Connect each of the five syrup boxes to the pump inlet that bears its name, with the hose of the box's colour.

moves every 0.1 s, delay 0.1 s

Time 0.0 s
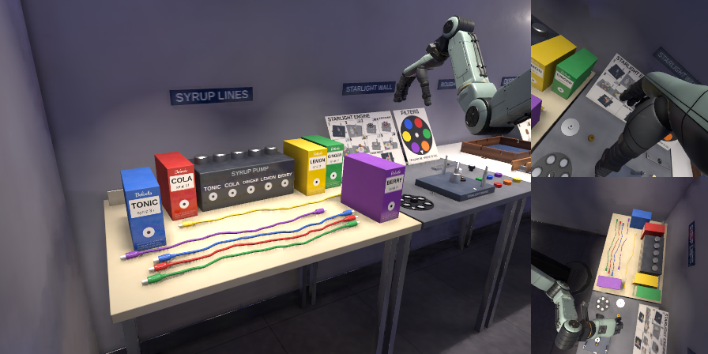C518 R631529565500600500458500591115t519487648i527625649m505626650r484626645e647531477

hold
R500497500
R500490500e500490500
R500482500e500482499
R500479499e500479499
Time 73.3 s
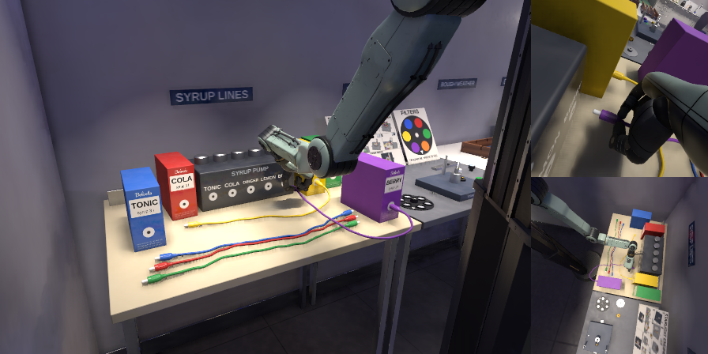C518 R523611545491598519597505522001t522542629i524569632m508554576r486552567e535548445

R494500510505487502500
R497501510504489502500
R498500507503493501500
R499500503
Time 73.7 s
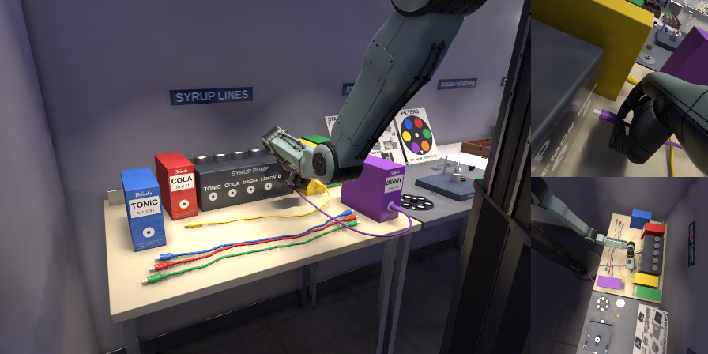C518 R521611549485596523592506539001t522542629i524569632m508554576r486552567e537551441

hold
hold
R500500502500499501500
R499500505
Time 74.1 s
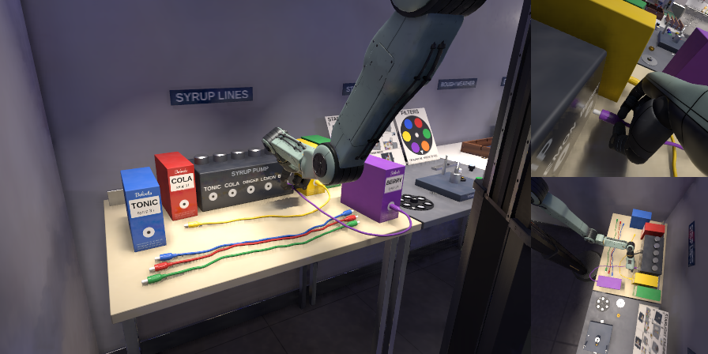C518 R520611549484596523591505540001t522542629i524569632m508554576r486552567e537551441

R498500505
R498500504
R498500504
R498499504
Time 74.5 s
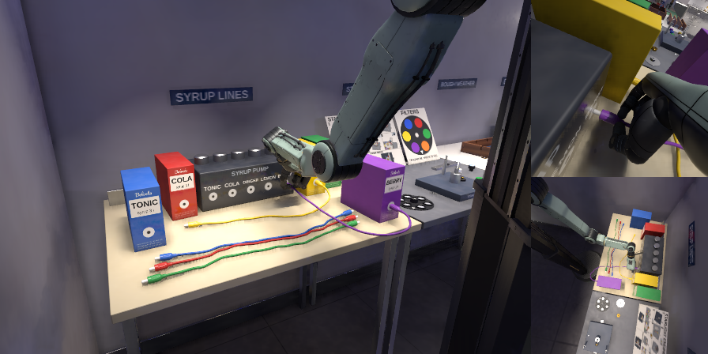C518 R520612552483596523591506541001t522542629i524569632m508554576r486552567e537550443

hold
hold
R499500501
hold
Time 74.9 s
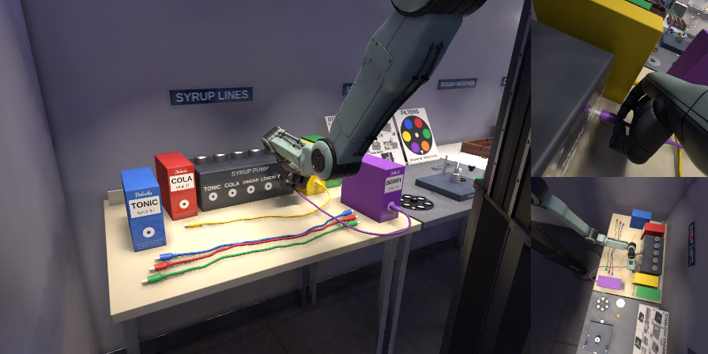C518 R520612552483596523591506540001t521542629i524569632m508554576r486552567e537550444

hold
R498499501503501501500
R497498502505502502500
R496498504504502501500
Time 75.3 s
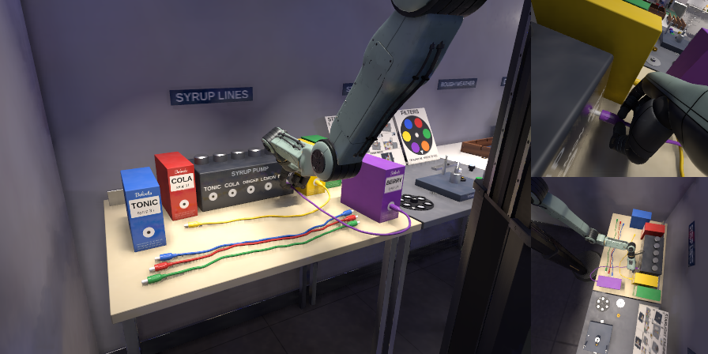C518 R519612552483595526592506539001t521542629i524570632m508554576r486552567e537550443

R496498506t504520489i505478485
R496498506
R495497508t504519489i504481488
R494496509
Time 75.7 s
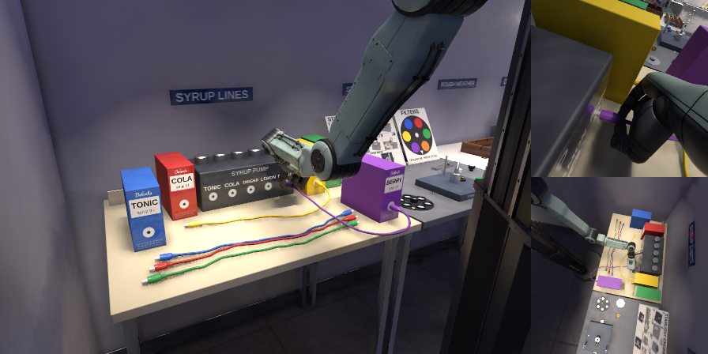C518 R519612553483595528592506538000t521544628i525567630m508554576r486552567e536550443

R493496511
hold
hold
R496496504
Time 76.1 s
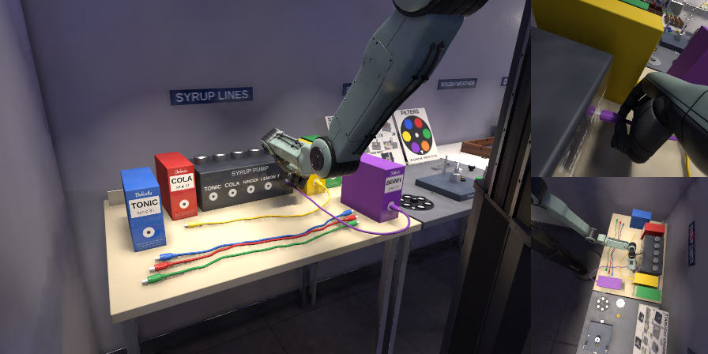C518 R519612554483595528592506538000t520544628i525567630m508554576r486552567e536549445

R498496501
R498497500
R498497499
hold
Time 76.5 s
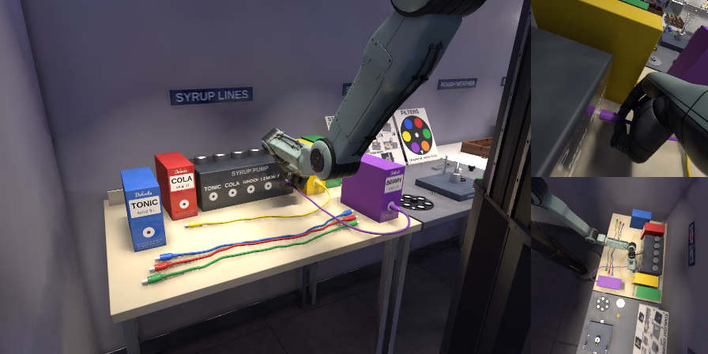C518 R519612554483594528592506538000t521544628i525567630m508554576r486552567e536549444

hold
R498498500503500501500
R498498501505501502500
R497496503503501502500
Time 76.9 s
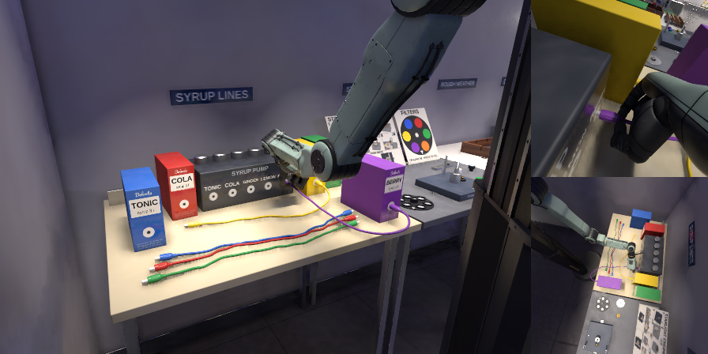C518 R518612554482594530592506538000t521544628i525567630m508554576r486552567e536550443

R496494505
R495494507
R494494509
R494493508
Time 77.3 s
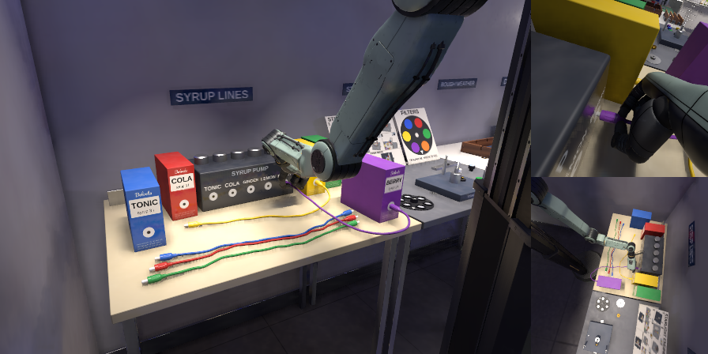C518 R518612554481593531593507536000t520545628i525567630m508554576r486552567e536550443

R494492508
R493494507
R493497506
R494499506502499500500
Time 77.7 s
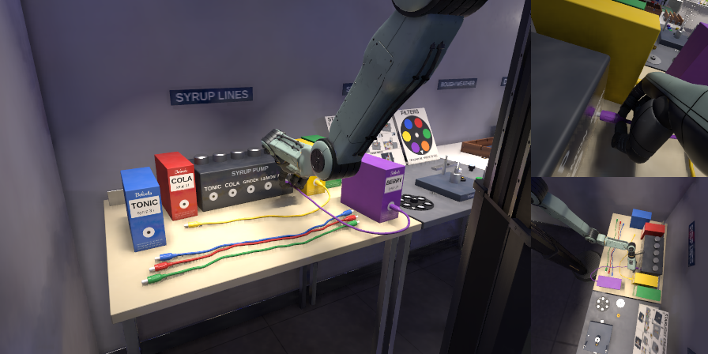C518 R518612555481593531593506536000t520545628i525567631m508554576r486552567e536550444

R495500507
R496499507
R496496506
R497496502
